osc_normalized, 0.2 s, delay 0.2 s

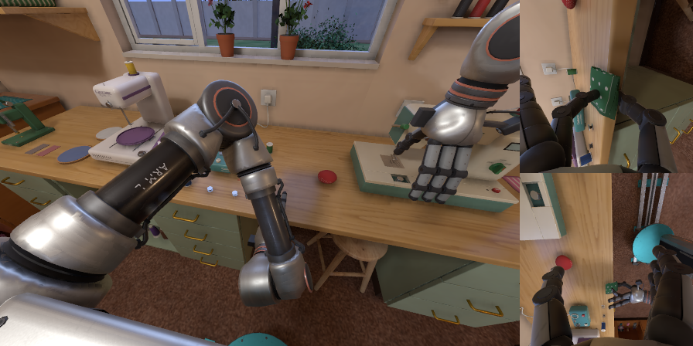R 477 -262 456, 0 0 -100, -100 0 0, 126, tips 0 -75 145, 23 74 146, 0 74 147, -23 74 147. L 452 30 204, 91 -3 -41, -41 1 -91, 19, tips 0 19 145, 23 -102 129, 0 -17 147, -23 -102 129. Base. Camera 131 15 712, 72 14 -68, 18 -98 0

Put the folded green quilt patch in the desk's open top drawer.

[0.000, 0.000, 0.000, 0.000, 0.000, 0.000, -1.00, 0.000, 0.000, 0.000, 0.000, 0.000, 0.000, 0.000, 0.000, 0.000, 0.000, 0.000, 0.000, -0.004, -0.005, 0.002, 0.000, 0.000, 0.000, 0.91, 0.000, -0.015, 0.000, 0.000, 0.000, 0.000, 0.000, 0.010, -0.003, 0.000, 0.000, 0.000, 0.000, 0.000, 0.000]
